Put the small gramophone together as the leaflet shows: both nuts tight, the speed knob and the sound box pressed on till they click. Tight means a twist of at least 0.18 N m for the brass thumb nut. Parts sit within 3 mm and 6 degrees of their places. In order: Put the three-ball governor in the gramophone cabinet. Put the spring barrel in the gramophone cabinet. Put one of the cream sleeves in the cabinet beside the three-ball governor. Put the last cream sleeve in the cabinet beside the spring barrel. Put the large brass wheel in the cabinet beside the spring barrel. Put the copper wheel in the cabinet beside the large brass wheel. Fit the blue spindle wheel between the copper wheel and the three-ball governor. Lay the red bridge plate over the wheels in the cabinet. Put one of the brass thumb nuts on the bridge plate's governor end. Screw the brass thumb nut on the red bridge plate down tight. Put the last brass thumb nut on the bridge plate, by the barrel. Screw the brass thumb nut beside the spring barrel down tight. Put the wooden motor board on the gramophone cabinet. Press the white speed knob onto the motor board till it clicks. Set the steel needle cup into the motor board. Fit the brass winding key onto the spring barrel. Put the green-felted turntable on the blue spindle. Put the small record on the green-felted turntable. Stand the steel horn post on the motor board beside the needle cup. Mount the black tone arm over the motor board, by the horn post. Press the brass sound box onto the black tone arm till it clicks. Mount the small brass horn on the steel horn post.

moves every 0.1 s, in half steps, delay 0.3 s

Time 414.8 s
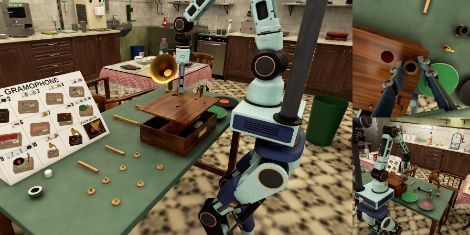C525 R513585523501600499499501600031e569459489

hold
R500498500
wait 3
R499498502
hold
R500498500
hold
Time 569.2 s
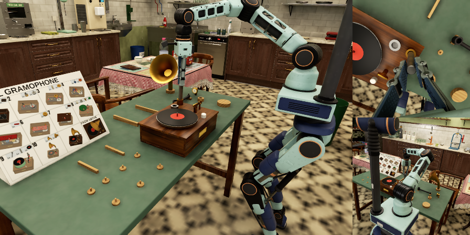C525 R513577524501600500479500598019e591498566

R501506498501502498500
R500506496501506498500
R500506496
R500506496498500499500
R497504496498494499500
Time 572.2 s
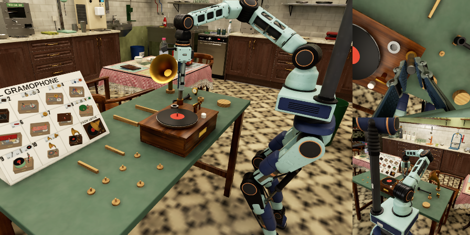C525 R513582523501600502480498598019e590499565

R500504500
R500504500
R500504500
R500506500
R500508500
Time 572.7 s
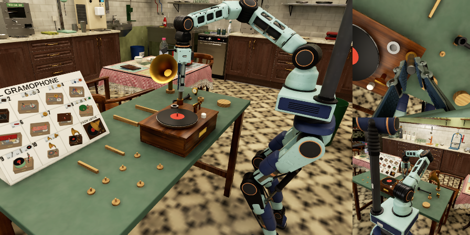C525 R513584523501600502480498598019e589500565

hold
hold
hold
R500506500
hold
R500500500
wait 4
R500500500500500500515
R500500500500500500513
hold
hold
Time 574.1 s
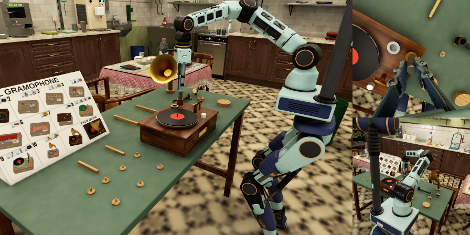C525 R513584523501600502479498598019e589499565

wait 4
R500502500
hold
hold
R501496498
R500480500
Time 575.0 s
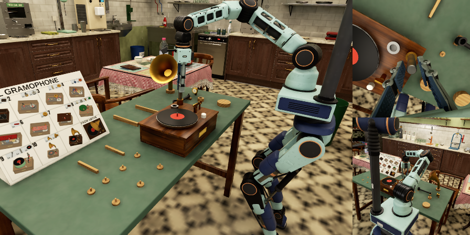C525 R513584523501600502480498598032e589499565

R499462502
R500450509500498500500
R498448517500492500500
R497468535500482500500
R497494548501474498505e506514526
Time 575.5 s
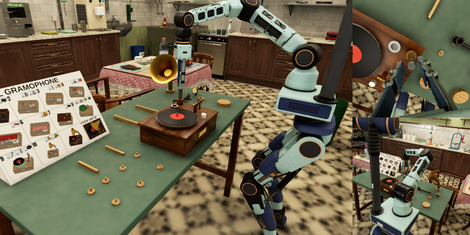C525 R513578523501600502479498598032e590498564

R497506557499470497500
R496508559498468499500
R496506559500468500500
R495508561500470500505
R492518562500470500500
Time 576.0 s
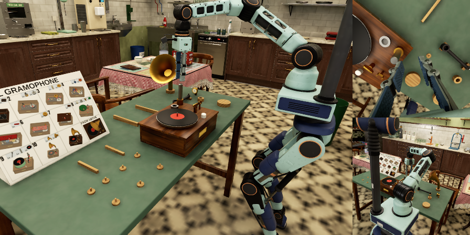C525 R512573535501600502459499591037e593498569

R492528562500470500504
R492542562501470498500e499536527
R491550559502472501500
R491556559502472501500
R492556557500472500500
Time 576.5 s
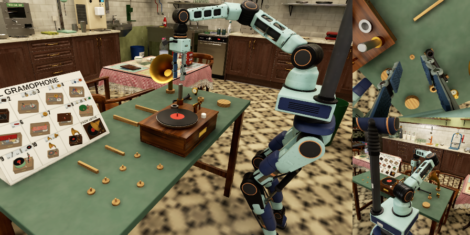C525 R511578552501600501434500575046e595503576

R493562551500474500500
R496570541502480501500e499544520
R496574525502490501500
R495574513
R495558504
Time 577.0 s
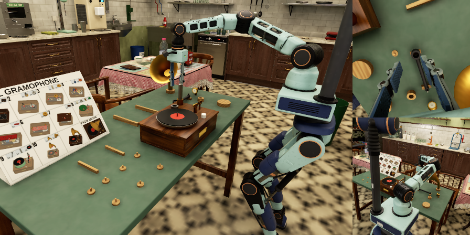C525 R509595567501600501417500555046e594514582

R499540502
R502518501
hold
hold
hold
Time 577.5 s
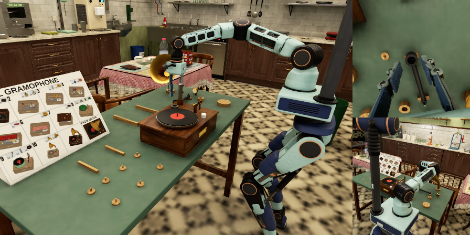C525 R508610570501600502415500553046e592523584

R498510499499498502503
R498522499499498502496e501516507
R502528501500500500500
R502528501500500500495
R500524500
